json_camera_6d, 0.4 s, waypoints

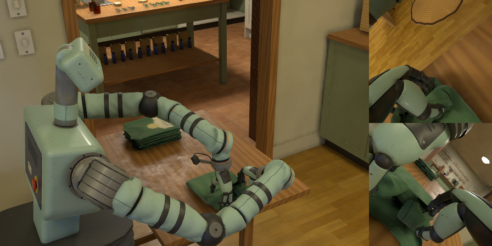R 204 213 1455, -12 69 71, -44 -68 59, 34, tips 13 16 104, 17 63 105, 3 61 105. L 106 240 1413, -24 62 75, -55 -72 42, 36, tips 13 -16 104, 18 -64 105, 3 -64 105. Base. Camera 903, -5 -89 -45
{"right": {"position": [0.204, 0.213, 1.455], "rotation": [-0.887, 0.243, -0.391, -0.444, -0.678, 0.586], "gripper": 0.034, "thumb": [0.013, 0.016, 0.104], "index": [0.017, 0.063, 0.105], "middle": [0.003, 0.061, 0.105]}, "left": {"position": [0.106, 0.240, 1.413], "rotation": [-0.801, 0.308, -0.513, -0.547, -0.724, 0.420], "gripper": 0.036, "thumb": [0.013, -0.016, 0.104], "index": [0.018, -0.064, 0.105], "middle": [0.003, -0.064, 0.105]}, "base": [0.000, 0.000, 0.000]}

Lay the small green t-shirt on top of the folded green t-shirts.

{"right": {"position": [0.204, 0.214, 1.452], "rotation": [-0.887, 0.246, -0.390, -0.454, -0.613, 0.647], "gripper": 0.035, "thumb": [0.013, 0.015, 0.104], "index": [0.018, 0.064, 0.105], "middle": [0.004, 0.064, 0.105]}, "left": {"position": [0.108, 0.240, 1.413], "rotation": [-0.812, 0.301, -0.500, -0.563, -0.632, 0.533], "gripper": 0.036, "thumb": [0.013, -0.015, 0.104], "index": [0.018, -0.064, 0.105], "middle": [0.004, -0.064, 0.105]}, "base": [0.000, 0.000, 0.000]}
